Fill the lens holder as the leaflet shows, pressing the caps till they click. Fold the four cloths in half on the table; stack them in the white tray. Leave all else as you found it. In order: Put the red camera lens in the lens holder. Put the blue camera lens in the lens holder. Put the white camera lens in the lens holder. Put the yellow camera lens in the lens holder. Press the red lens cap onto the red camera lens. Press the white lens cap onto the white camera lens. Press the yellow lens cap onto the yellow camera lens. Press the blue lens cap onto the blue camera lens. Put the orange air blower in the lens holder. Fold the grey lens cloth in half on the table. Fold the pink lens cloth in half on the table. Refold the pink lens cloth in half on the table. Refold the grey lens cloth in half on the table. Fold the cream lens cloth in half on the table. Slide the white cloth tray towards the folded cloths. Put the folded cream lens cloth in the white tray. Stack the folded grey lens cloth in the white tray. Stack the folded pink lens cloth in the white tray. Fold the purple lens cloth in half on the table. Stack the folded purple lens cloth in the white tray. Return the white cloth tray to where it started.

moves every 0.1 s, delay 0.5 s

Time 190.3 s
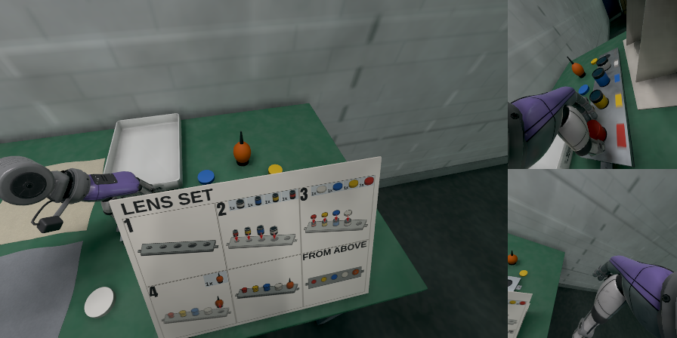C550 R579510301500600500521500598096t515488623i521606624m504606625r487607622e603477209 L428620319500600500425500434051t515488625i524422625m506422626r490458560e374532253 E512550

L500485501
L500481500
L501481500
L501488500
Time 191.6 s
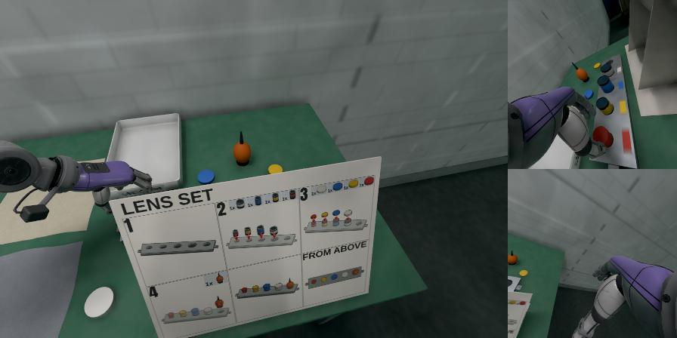C550 R579511301500600500521500598096t515488623i521606624m504606625r487607622e603477209 L428612318500600500424500435054t515488625i524419625m506419626r490460566e372532246 E512550

L492505464e507496464
L499511468499499500500e506496474
L501513469e506495477
L501512469499498500500e507494477
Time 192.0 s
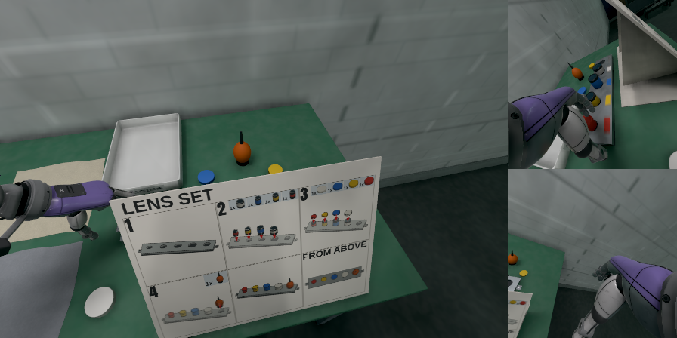C550 R579510301500600500521500598096t515488623i521606624m504606625r487607622e603477209 L420612300500600501425500434072t515496625i524410625m506410626r490460566e373531226 E512550

L502511468e509496476
L503511469500499500500
L503514478
L502516487
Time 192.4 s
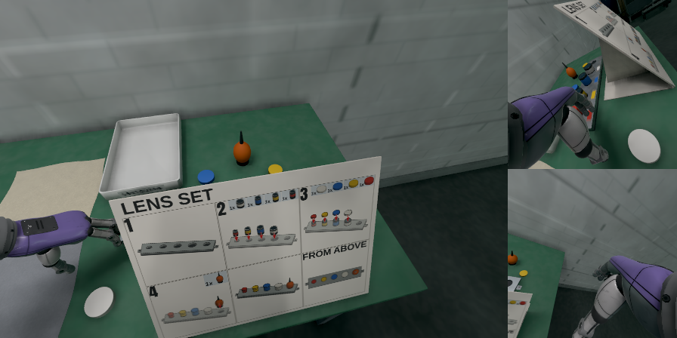C550 R579510301500600500521500598096t515488623i521606624m504606625r487607622e603477209 L418615287500600500425500434072t515497625i524410625m506410626r490460566e375530213 E512550

L501511495
hold
hold
hold
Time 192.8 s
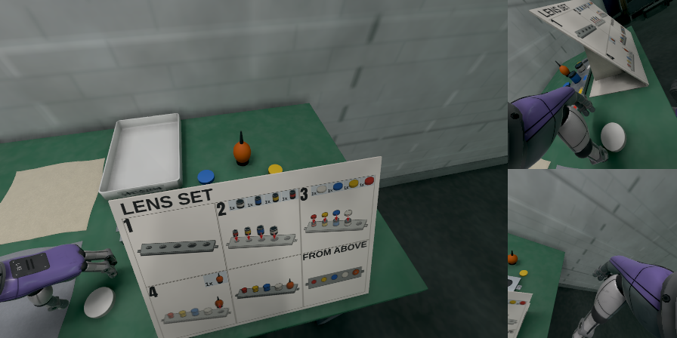C550 R579510301500600500521500598096t515488623i521606624m504606625r487607622e603477209 L419620274500600500426500432072t515497625i524410625m506410626r490460566e379528204 E512550

hold
hold
L500508501
L500514502
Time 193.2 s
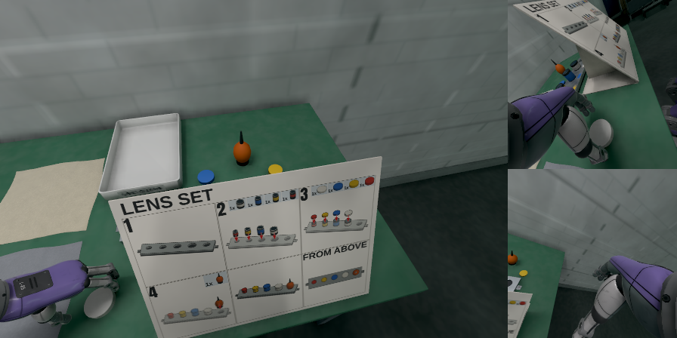C550 R579510301500600500521500598096t515488623i521606624m504606625r487607622e603477209 L420623272500600500426500432072t515497625i524410625m506410626r490460566e378529205 E512550

L500512502
L500507501
L500506500e500506500
L500506500e500506501
L500505501
